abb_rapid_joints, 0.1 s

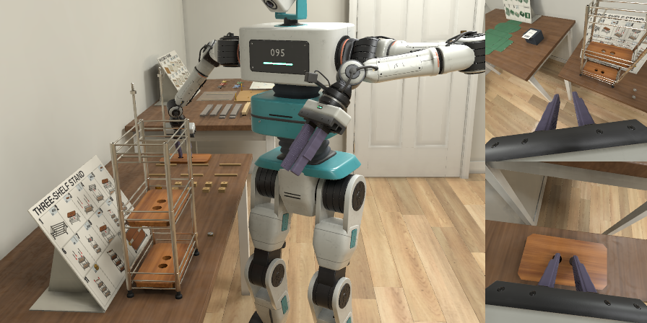R joints 96 134 -147 69 -109 43 -70, -209 -712 26, -38 -19 -91, -46 89 0, 32. L joints 116 77 -119 132 69 -49 37, 472 233 322, 57 -29 -76, -46 -89 0, 32. Torso joints 401. Base. Camera 1511 841 729, -77 -56 -31, -57 82 -4
T_ROB_R: MoveAbsJ [96.2,134.5,-146.7,69.5,-109.2,43.0,-69.8], vmax, fine, tool0;
T_ROB_R: g_MoveTo 31.7;
T_ROB_L: MoveAbsJ [115.9,76.7,-119.3,132.5,68.7,-48.6,36.9], vmax, fine, tool0;
T_ROB_L: g_MoveTo 32.4;
Set_torso [401.1];
Set_base [0.0,0.0,0.0];

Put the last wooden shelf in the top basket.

T_ROB_R: MoveAbsJ [98.7,135.3,-146.8,68.3,-110.8,43.8,-70.5], vmax, fine, tool0;
T_ROB_L: MoveAbsJ [115.5,76.7,-119.6,132.5,68.1,-48.2,37.1], vmax, fine, tool0;
Set_torso [403.9];
